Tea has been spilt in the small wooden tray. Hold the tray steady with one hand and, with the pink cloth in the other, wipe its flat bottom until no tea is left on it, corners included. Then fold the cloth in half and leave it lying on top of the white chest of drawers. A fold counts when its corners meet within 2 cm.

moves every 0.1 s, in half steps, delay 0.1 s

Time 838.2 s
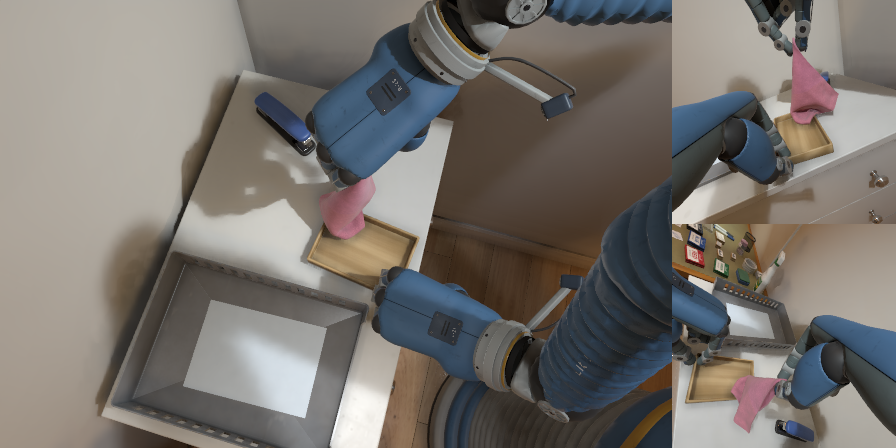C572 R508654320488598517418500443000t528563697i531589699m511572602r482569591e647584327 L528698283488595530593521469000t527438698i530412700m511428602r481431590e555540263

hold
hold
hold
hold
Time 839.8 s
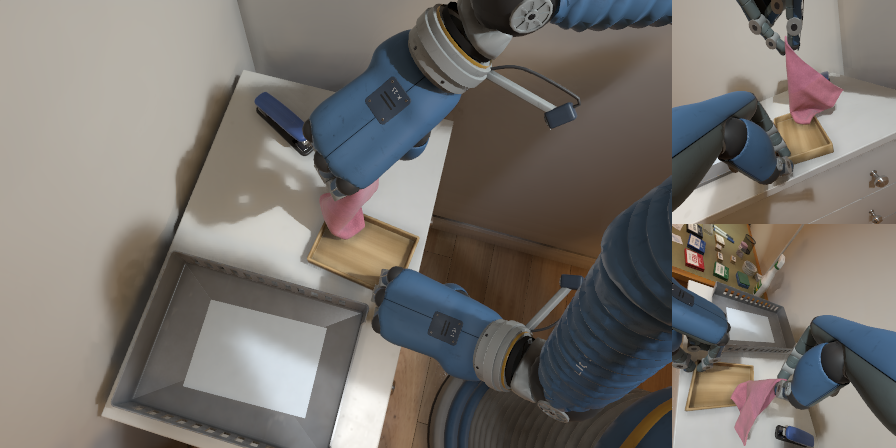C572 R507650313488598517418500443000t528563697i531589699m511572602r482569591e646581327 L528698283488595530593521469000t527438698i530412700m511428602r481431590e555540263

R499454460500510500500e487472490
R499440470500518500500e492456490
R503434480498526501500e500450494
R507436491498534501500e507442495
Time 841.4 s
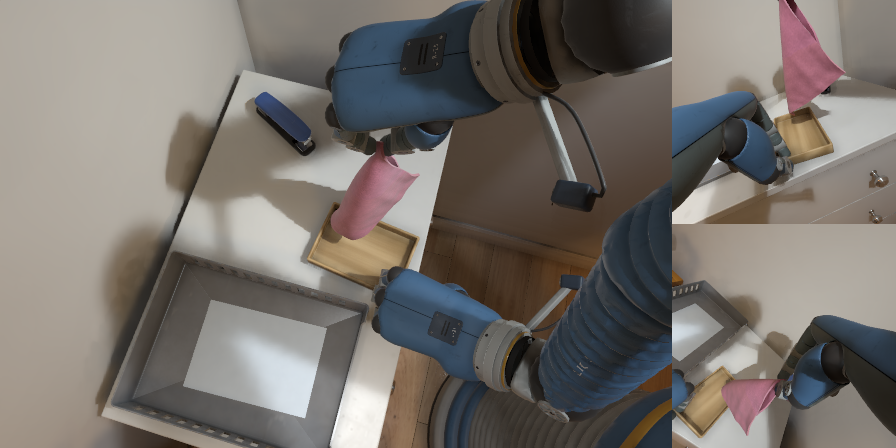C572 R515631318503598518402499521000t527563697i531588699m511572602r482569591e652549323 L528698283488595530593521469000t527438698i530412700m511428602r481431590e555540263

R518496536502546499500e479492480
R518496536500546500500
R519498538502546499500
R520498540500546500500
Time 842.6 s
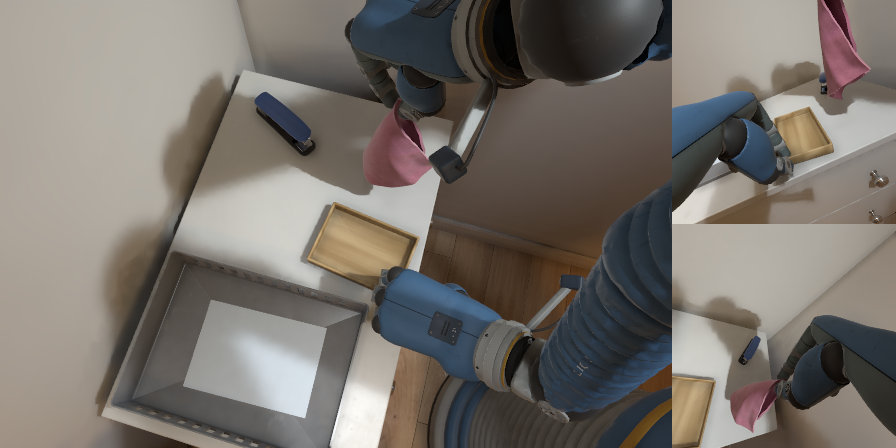C572 R522631333513598511434500575000t526563697i531588698m511572602r482569591e644543315 L528698283488595530593521469000t527438698i530412700m511428602r481431590e555540263

hold
hold
hold
hold
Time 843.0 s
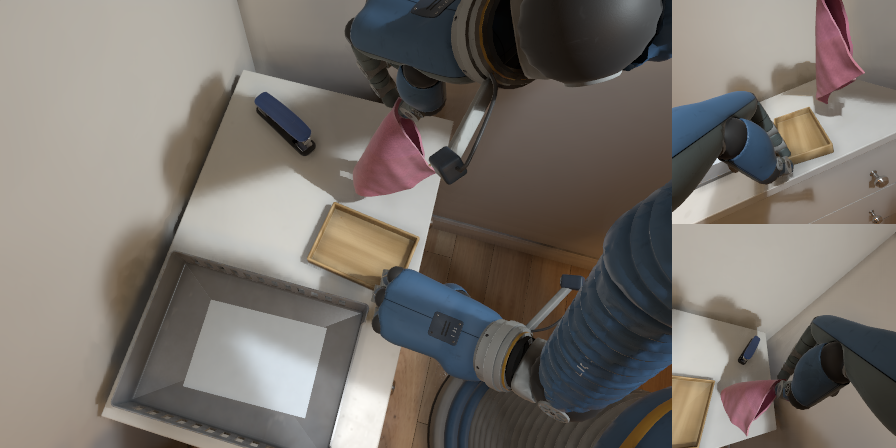C572 R522631333514598512434500575000t526563697i531588698m511572602r482569591e644543314 L528698283488595530593522469000t526438698i530412700m511428601r481431590e555540263

hold
hold
hold
hold
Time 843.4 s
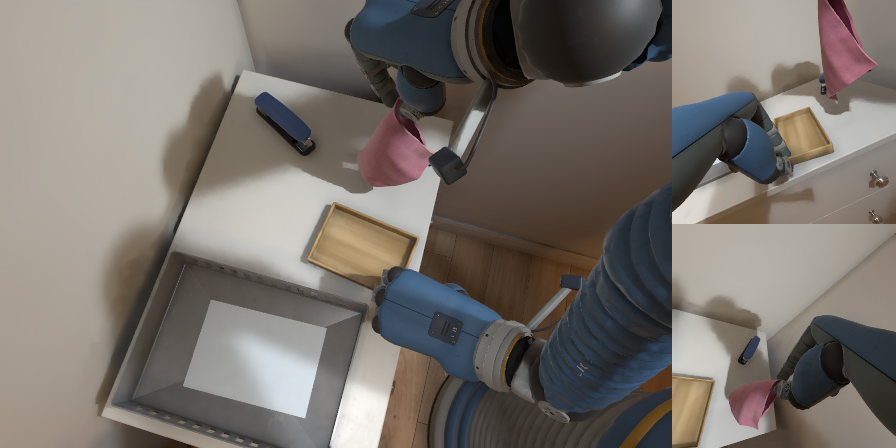C572 R522631333514598512434500575000t526563697i531588698m511572602r482569591e644543314 L528698283488595530593522469000t526438698i530412700m511428601r481431590e555540263

hold
hold
hold
hold
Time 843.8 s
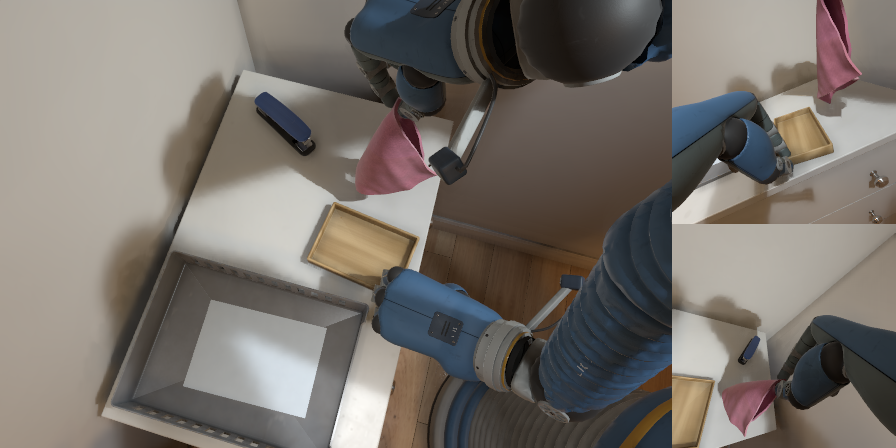C572 R522631333514598512434500575000t526563697i531588698m511572602r482569591e644543314 L528698283488595530593522469000t526438698i530412700m511428601r481431590e555540263

hold
hold
hold
hold
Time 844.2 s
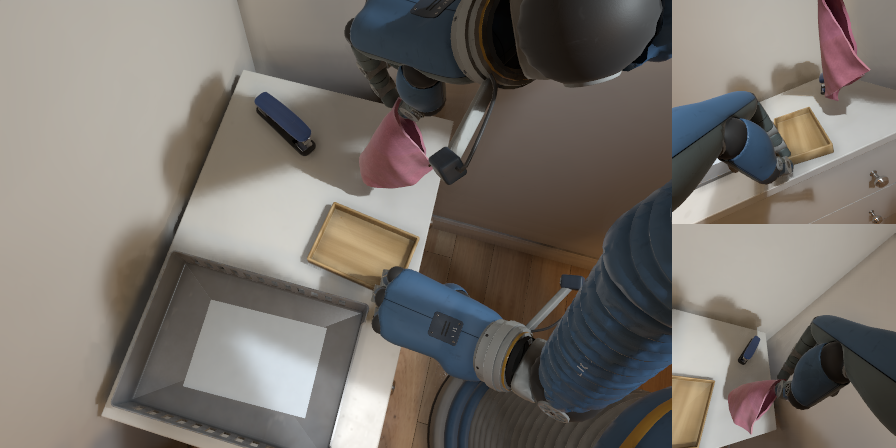C572 R522631333514598512434500575000t526563697i531588698m511572602r482569591e644543314 L528698283488595530593522469000t526438698i530412700m511428601r481431590e555540263

hold
hold
hold
hold
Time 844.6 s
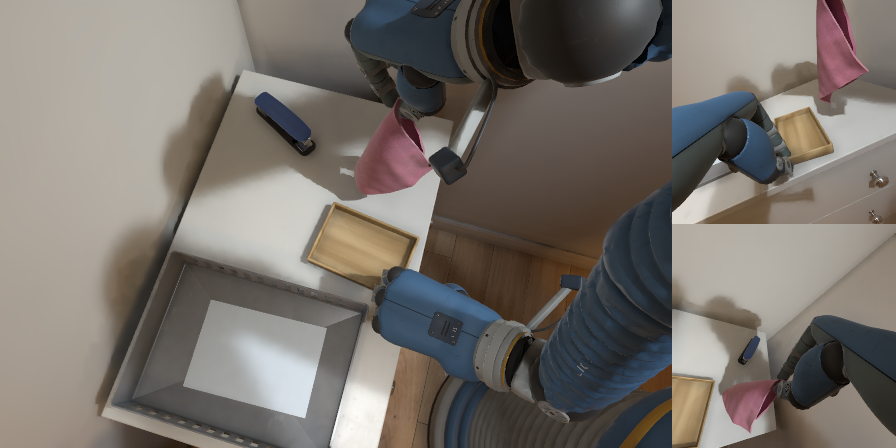C572 R522631333514598512434500575000t526563697i531588698m511572602r482569591e644543314 L528698283488595530593522469000t526438698i530412700m511428601r481431590e555540263

hold
hold
hold
hold
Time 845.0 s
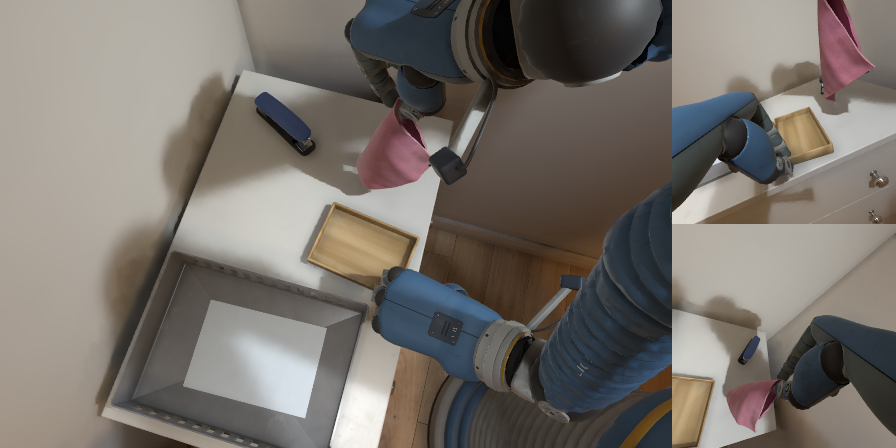C572 R522631333514598512434500575000t526563697i531588698m511572602r482569591e644543314 L528698283488595530593522469000t526438698i530412700m511428601r481431590e555540263

hold
hold
hold
hold
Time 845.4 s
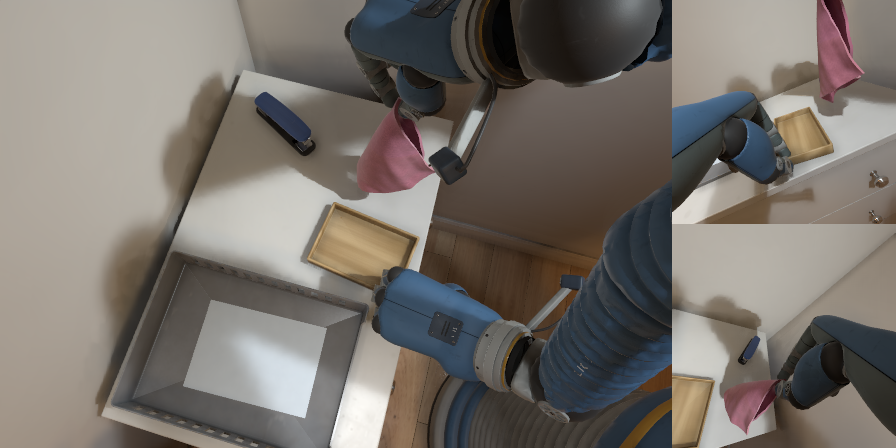C572 R522631333514598512434500575000t526563697i531588698m511572602r482569591e644543314 L528698283488595530593522469000t526438698i530412700m511428601r481431590e555540263

hold
hold
hold
hold
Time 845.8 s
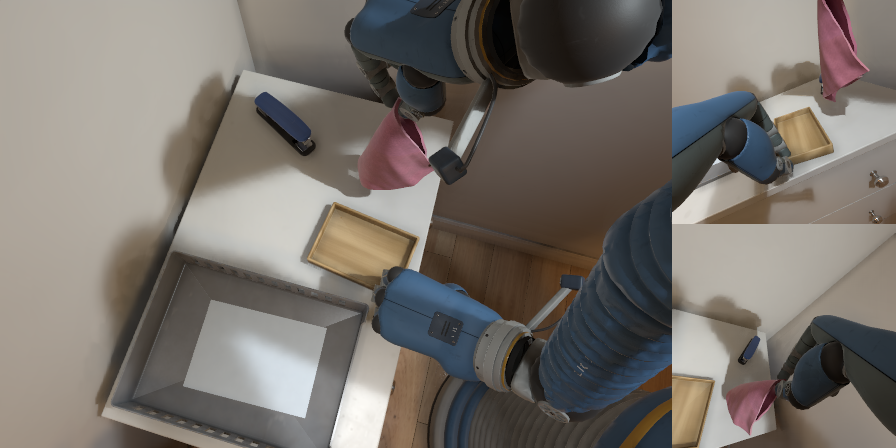C572 R522631333514598512434500575000t526563697i531588698m511572602r482569591e644543314 L528698283488595530593522469000t526438698i530412700m511428601r481431590e555540263

hold
hold
hold
hold
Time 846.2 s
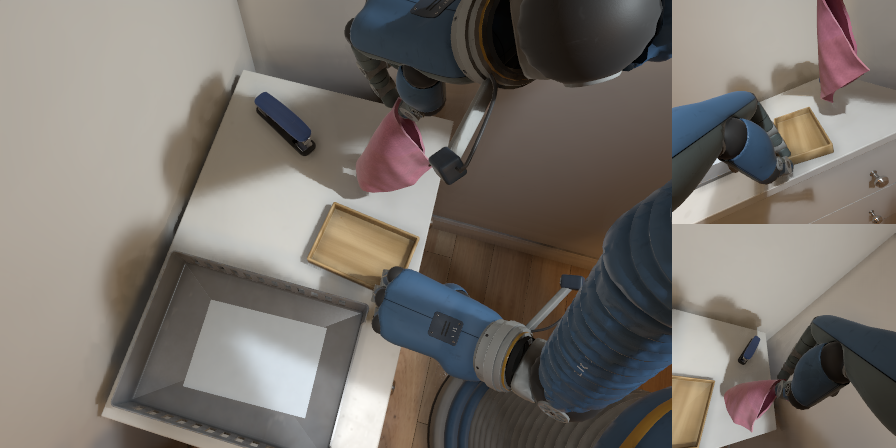C572 R522631333514598512434500575000t526563697i531588698m511572602r482569591e644543314 L528698283488595530593522469000t526438698i530412700m511428601r481431590e555540263

hold
hold
hold
hold
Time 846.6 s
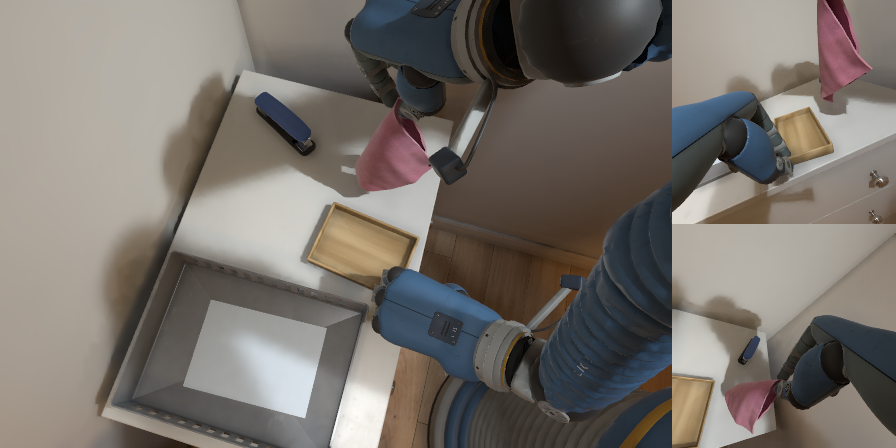C572 R522631333514598512434500575000t526563697i531588698m511572602r482569591e644543314 L528698283488595530593522469000t526438698i530412700m511428601r481431590e555540263

hold
hold
hold
hold
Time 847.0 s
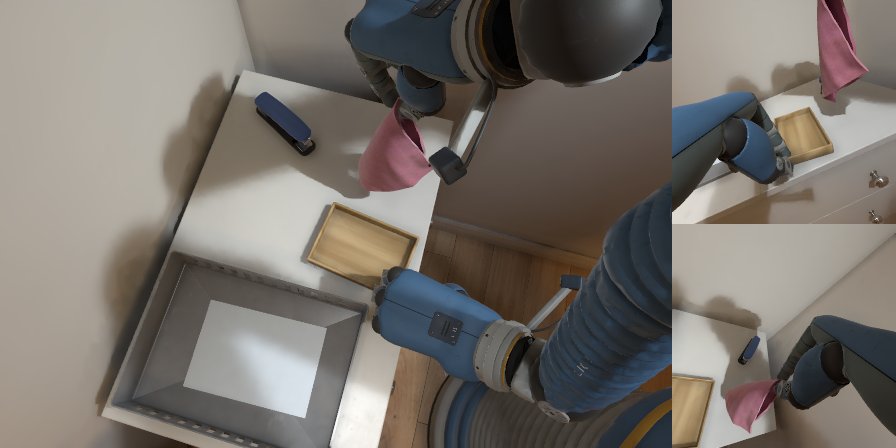C572 R522631333514598512434500575000t526563697i531588698m511572602r482569591e644543314 L528698283488595530593522469000t526438698i530412700m511428601r481431590e555540263

hold
hold
hold
hold
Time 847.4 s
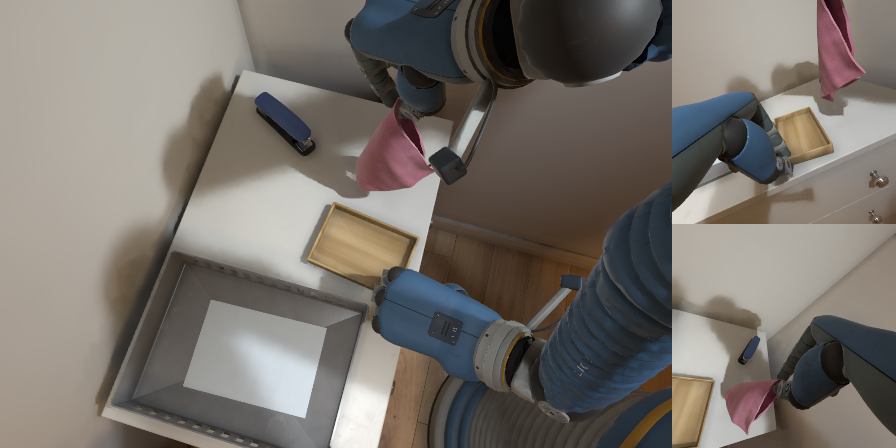C572 R522631333514598512434500575000t526563697i531588698m511572602r482569591e644543314 L528698283488595530593522469000t526438698i530412700m511428601r481431590e555540263

hold
hold
hold
hold
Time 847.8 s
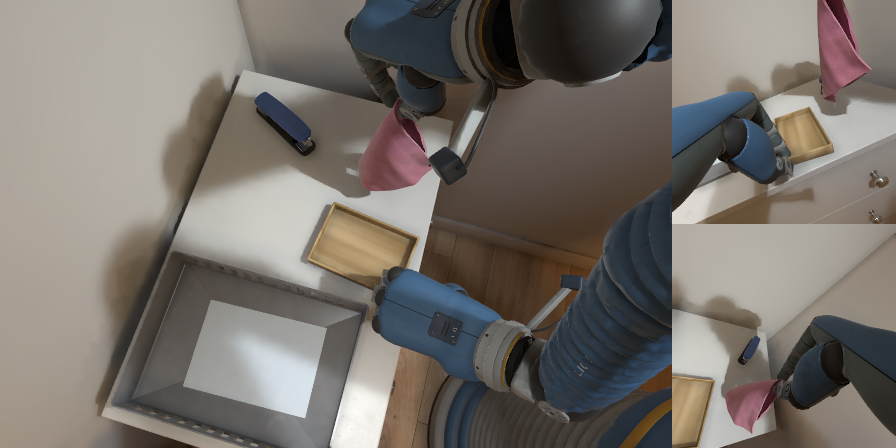C572 R522631333514598512434500575000t526563697i531588698m511572602r482569591e644543314 L528698283488595530593522469000t526438698i530412700m511428601r481431590e555540263

hold
hold
hold
hold
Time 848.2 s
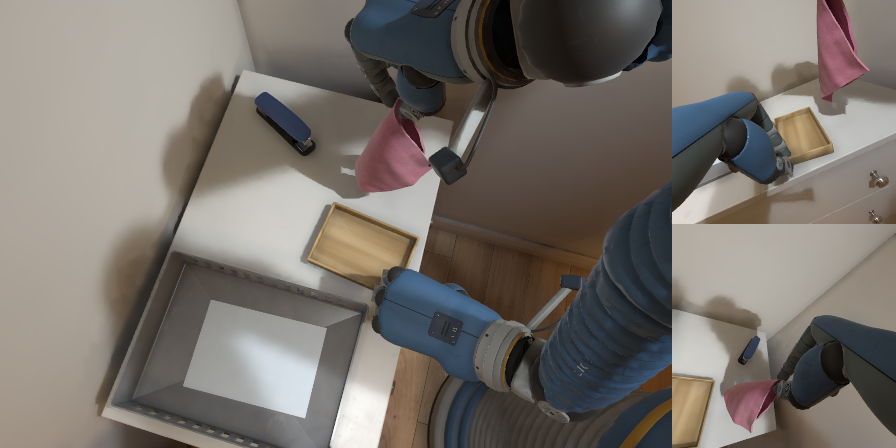C572 R522631333514598512434500575000t526563697i531588698m511572602r482569591e644543314 L528698283488595530593522469000t526438698i530412700m511428601r481431590e555540263

hold
hold
hold
hold
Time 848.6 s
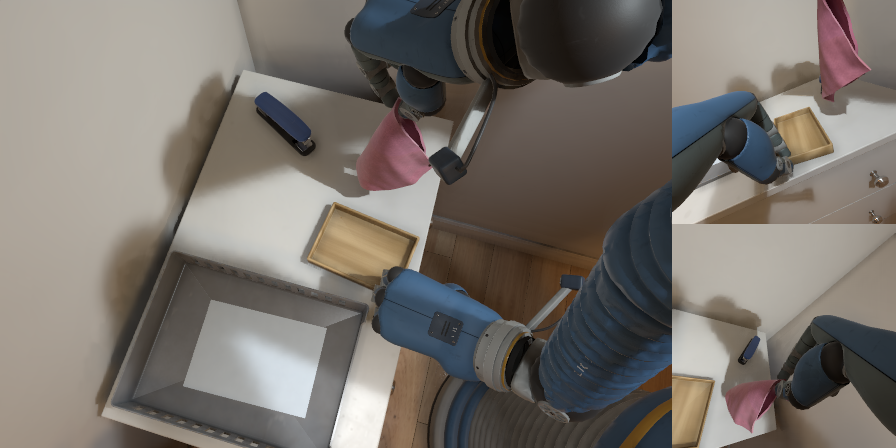C572 R522631333514598512434500575000t526563697i531588698m511572602r482569591e644543314 L528698283488595530593522469000t526438698i530412700m511428601r481431590e555540263

hold
hold
hold
hold
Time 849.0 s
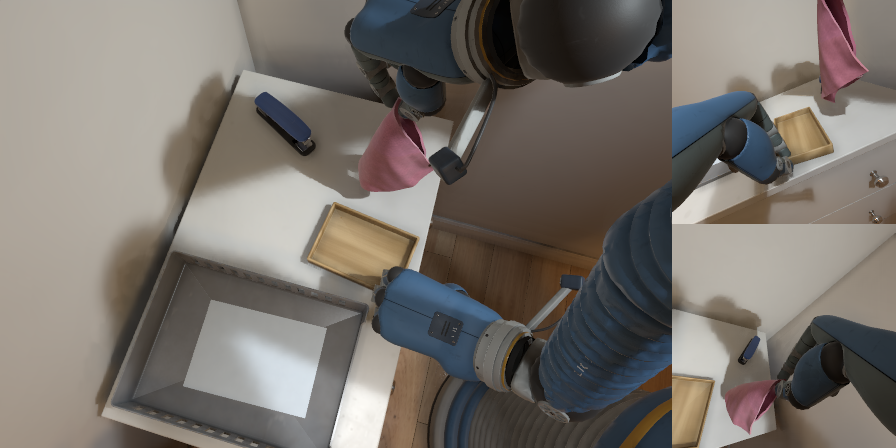C572 R522631333514598512434500575000t526563697i531588698m511572602r482569591e644543314 L528698283488595530593522469000t526438698i530412700m511428601r481431590e555540263

hold
hold
hold
hold
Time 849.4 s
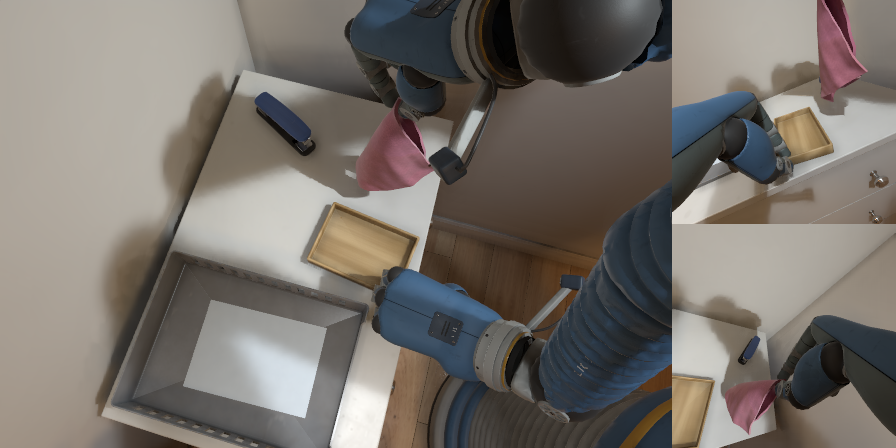C572 R522631333514598512434500575000t526563697i531588698m511572602r482569591e644543314 L528698283488595530593522469000t526438698i530412700m511428601r481431590e555540263

hold
hold
hold
hold
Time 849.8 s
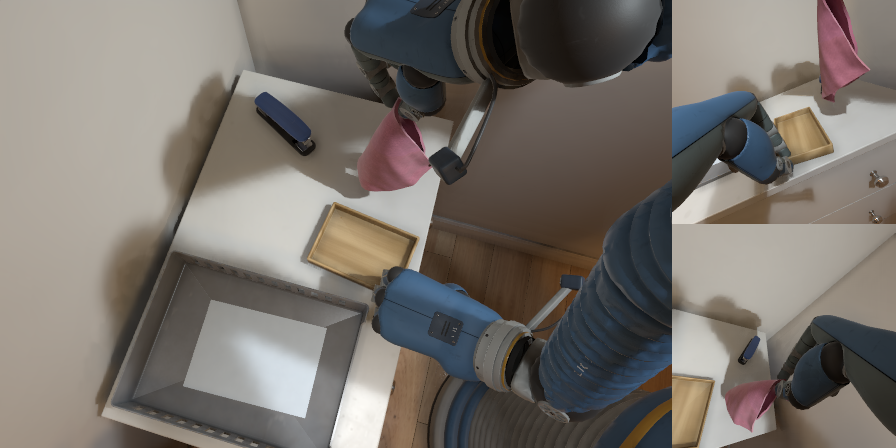C572 R522631333514598512434500575000t526563697i531588698m511572602r482569591e644543314 L528698283488595530593522469000t526438698i530412700m511428601r481431590e555540263

R463506487498492505500
R424516476495484508500e456554487
R392526465492476512500e438572479
R382532462491474514500e435580476
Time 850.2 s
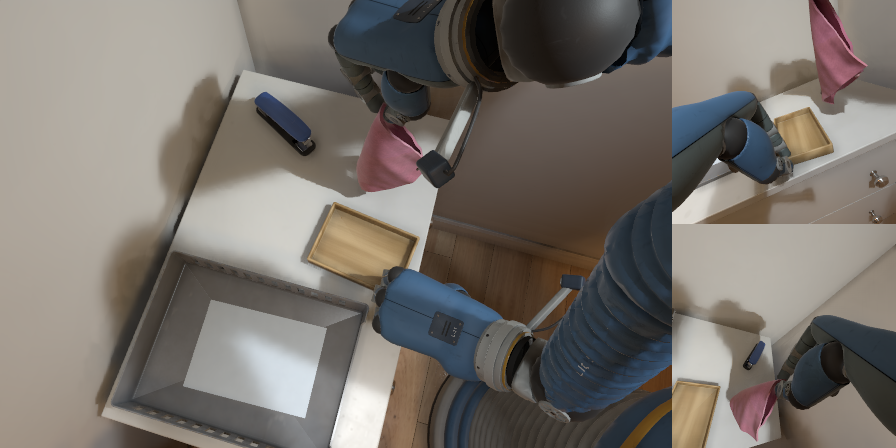C572 R513634330511599510429501570000t526563697i531588698m511572602r482569591e639548313 L528698283488595530593522469000t526438698i530412700m511428601r481431590e555540263

R387542464492476518500e439582476
R398556469493480520500e444588479
R413578476493484520500e455592483
R429596483493490520500e463598489
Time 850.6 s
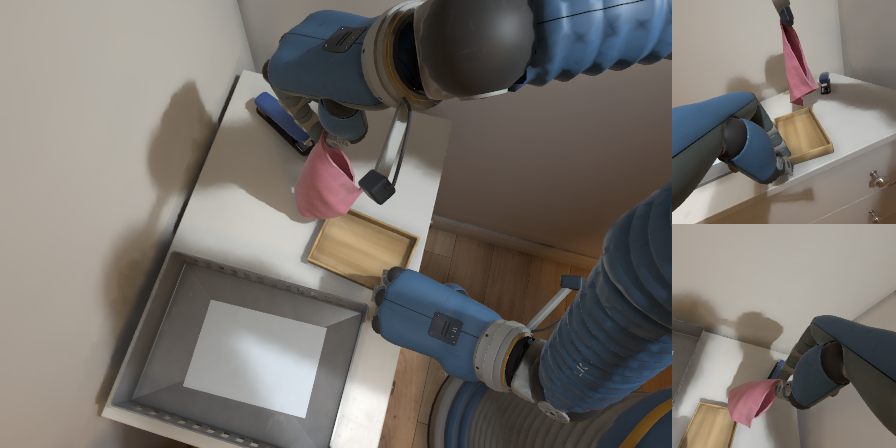C572 R494643325503600505421500561000t526563697i531588698m511572602r482569591e629561308 L528698283488595530593522469000t526438698i530412700m511428601r481431590e555540263

R444608488493494522500e473596496
R453616490495496521500e480600497
R469616491495496519500
R481616490494498517500
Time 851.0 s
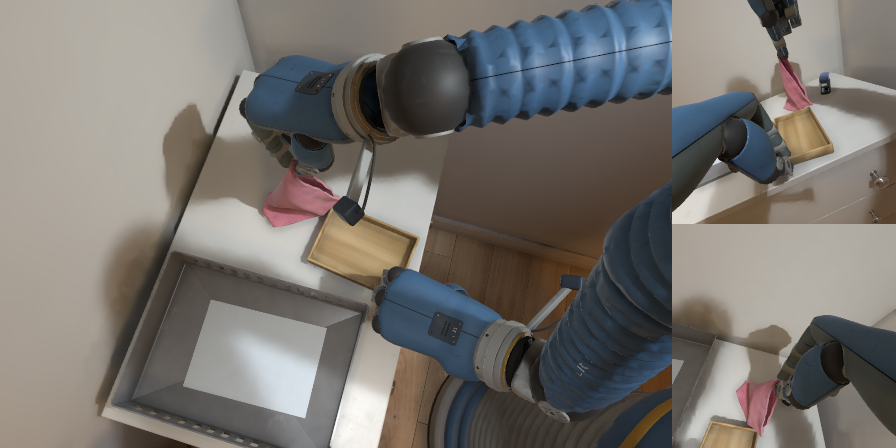C572 R485659324495600501419496558000t526563697i531588698m511572602r482569591e625571307 L528698283488595530593522469000t526438698i530412700m511428601r481431590e555540263

R502608489495498515500
R522602489496500512500e518566525
R539594489495500510500e526558533
R549586487495500508500
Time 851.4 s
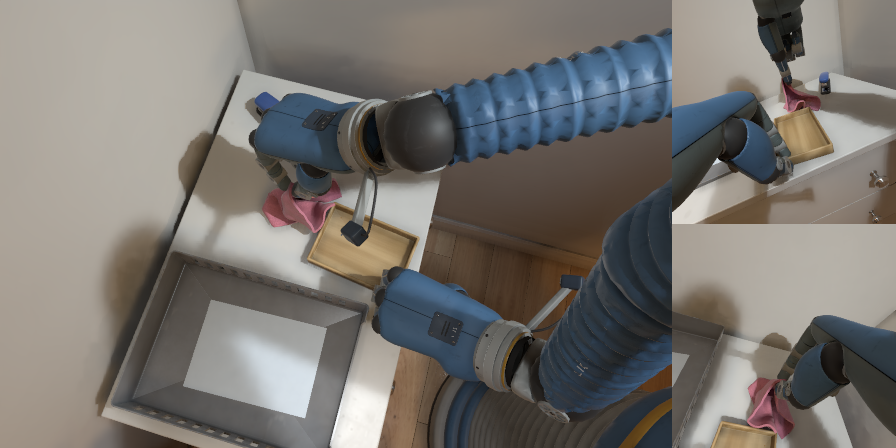C572 R485679322488599498419491558000t526563697i531588698m511572602r482569591e627584311 L528698283488595530593522469000t526438698i530412700m511428601r481431590e555540263

R556568485496500506500
R561550481497500503500
R567532478
R569524478
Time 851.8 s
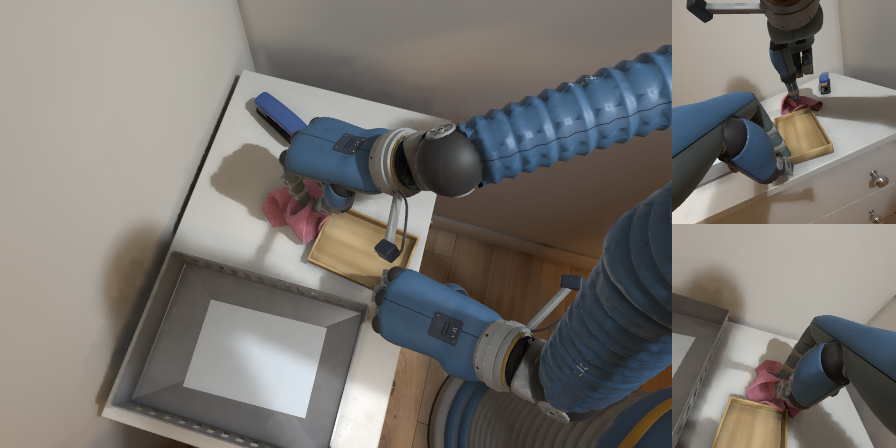C572 R494689319484599497419489558000t526563697i531588699m511572602r482569591e634586318 L528698283488595530593521469000t526438698i530412700m511428601r481431590e555540263

R569520478e534506532
R565520479e532508528
R555522481e524512518
R545524484e516518513
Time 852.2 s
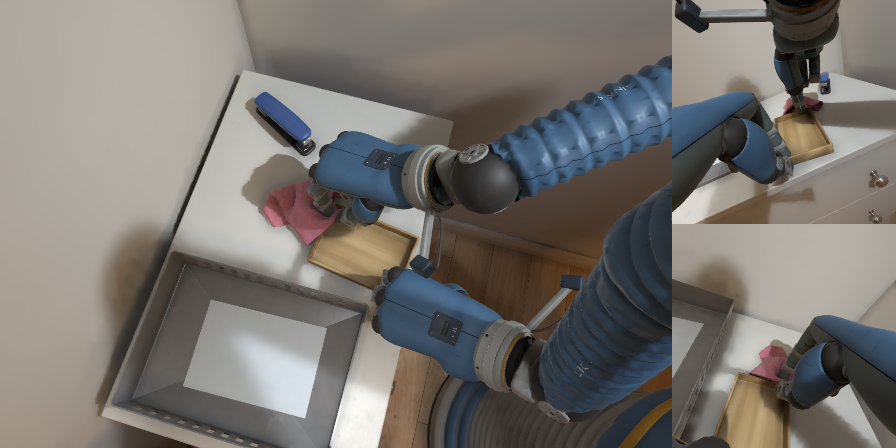C572 R504692315483599497419488558000t526563697i531588699m511572602r482569591e641586323 L529698283488595530593521469000t526438698i530412700m511428601r481431590e555540263

R535524486e509516507
R530522488
R520514490
hold
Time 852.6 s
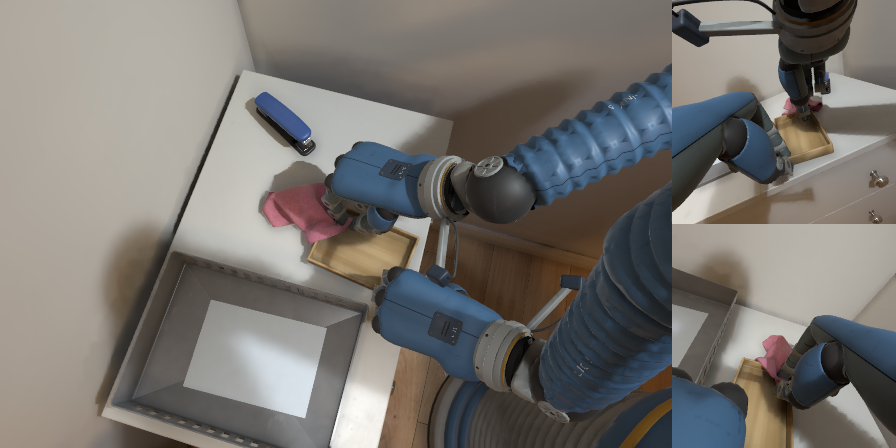C572 R508696313484599496419489558000t526563697i531588699m511572602r482569591e643588325 L528698283488595530593521469000t526438698i530412700m511428601r481431590e555540263

hold
hold
R504496499
hold
